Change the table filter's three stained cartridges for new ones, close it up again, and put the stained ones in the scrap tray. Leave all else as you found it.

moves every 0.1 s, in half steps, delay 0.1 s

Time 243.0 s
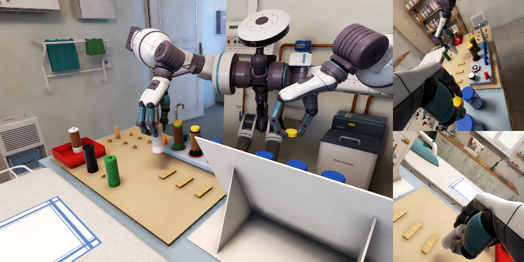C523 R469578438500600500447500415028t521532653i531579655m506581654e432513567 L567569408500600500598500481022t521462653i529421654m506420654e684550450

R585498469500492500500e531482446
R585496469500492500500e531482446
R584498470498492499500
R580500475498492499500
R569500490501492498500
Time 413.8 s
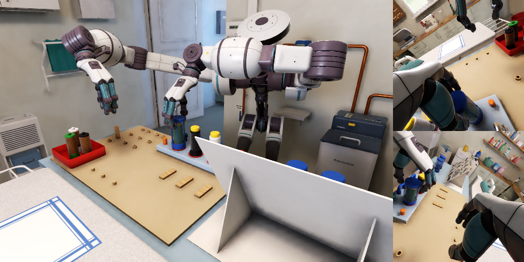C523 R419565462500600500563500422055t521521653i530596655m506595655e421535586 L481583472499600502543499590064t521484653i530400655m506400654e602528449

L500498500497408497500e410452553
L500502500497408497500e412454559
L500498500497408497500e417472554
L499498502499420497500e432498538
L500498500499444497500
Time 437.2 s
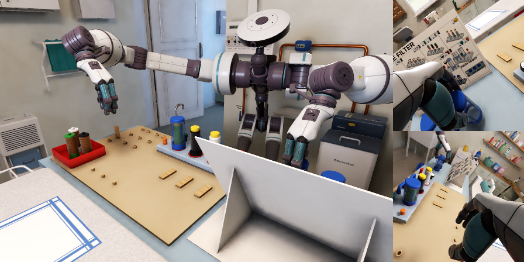C523 R419564462500600500563500422055t521521653i530596655m506595655e421535586 L570590399500600500564500577048t521477653i530409655m506410654e696547457

L500446500e495472502
Re500500500 L497440501
L497440501e490478498
L497436501e490480498
L501450503
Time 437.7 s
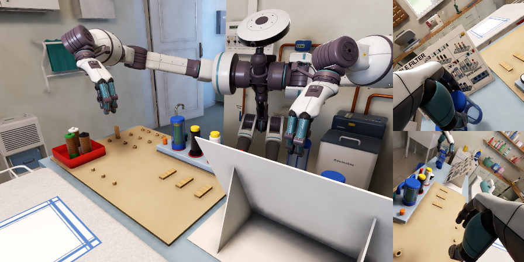C523 R419564462500600500563500422055t521521653i530596655m506595655e421535586 L569574399500600500564500577048t521477653i530409655m506410654e694540457

L497442501
L497444503
L492448508
L487452514500498500500
L476454520500492500500e477468497
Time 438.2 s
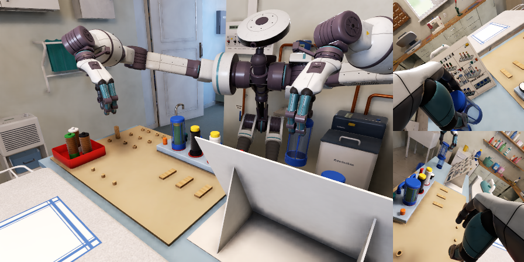C523 R419564462500600500563500422055t521521653i530596655m506595655e421535586 L568560401500600500564500577048t521477653i530409655m506410654e691535457

L466454525500488500500e469460496
L455460535501488498500
L447468543498486499500
L451476540498480499500
L459484535500476500500
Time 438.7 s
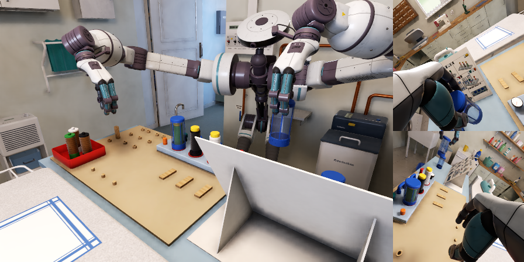C523 R419564462500600500563500422055t521521653i530596655m506595655e421535586 L557550410500600500554500584048t521477653i530409655m506410654e682526455

L464492528500476500500e459468494
L468498525500474500500e458468496
L469500526500472500500e457472495
L470500524501472498500e454474496
L468496524501474498500e451470497
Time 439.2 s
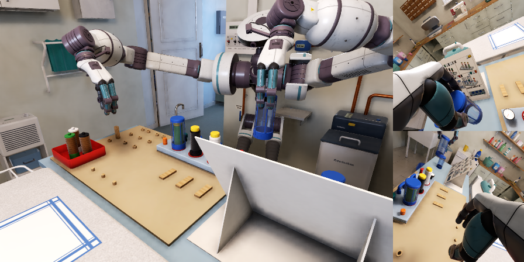C523 R419564462500600500563500422055t521521653i530596655m506595655e421535586 L548548417499600500531500595048t521477653i530409655m506410654e671519453

L468498524498474499500
L468498525498472499500
L469500528500472500500
L467498527500474500500
L466498525501474498500e440472503
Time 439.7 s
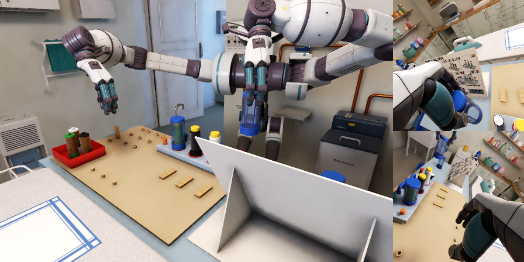C523 R419564462500600500563500422055t521521653i530596655m506595655e421535586 L539548424499600500506500600048t521477653i530409655m506410654e657512452

L466498525501472498500e439472505
L466498525498472499500e439476505
L468500525498474499500e441480506
L470500524501474498500e441482506
L471500522501472498500
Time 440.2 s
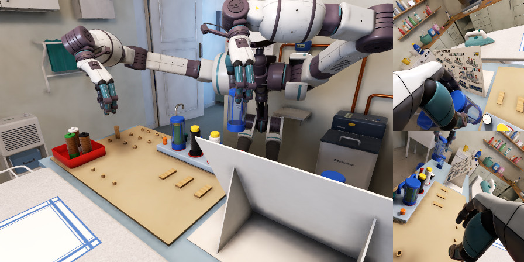C523 R419565462500600500563500422055t521521653i530596655m506595655e421535586 L530548431500600500480500598048t521477653i530409655m506410654e641505453

L470500524500472500500
L469500526500474500500
L469498526501474498500
L468498525501472498500e438486513
L467500527500472500500e440480518
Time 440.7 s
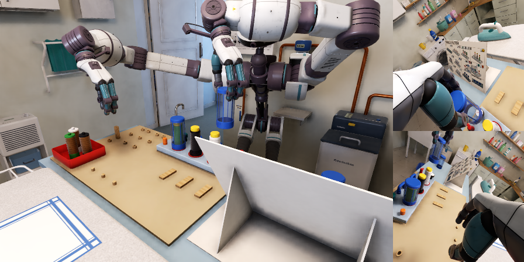C523 R419564462500600500563500422055t521521653i530596655m506595655e421535586 L522548438500600500455500589048t521477653i530409655m506410654e625502455

L467500527498474499500e445472527
L470502524498474499500e447466532
L470500524500472500500e448464535
L468498524500472500500e447464538
L468498524500474500500e447468538
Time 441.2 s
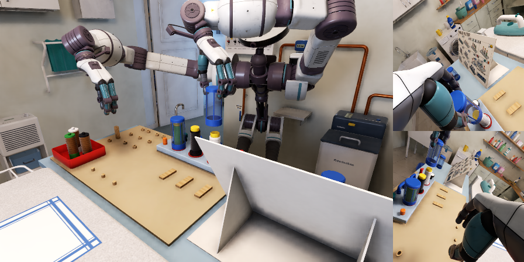C523 R419564462500600500563500422055t521521653i530596655m506595655e421535586 L513548445500600499433500574048t521477653i530409655m506410654e610495462

L468498525500474500500e447470538
L469498526500472500500e446472540
L469498528500472500500e447476543
L469500526500474500500e447480543
L470500524500474500500e450482542
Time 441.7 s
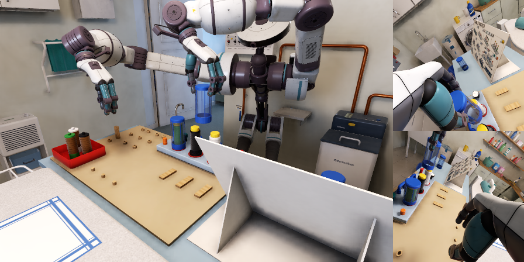C523 R419565462500600500563500422055t521521653i530596655m506595655e421535586 L505548452500600499416500554048t521477653i530409655m506410654e595487473

L474500521500476500500e454486537
L477500519500478500500e460490533
L484506513500484500500e469496522
L488512508502492501500e482504507
L494518504502496501500e491510496
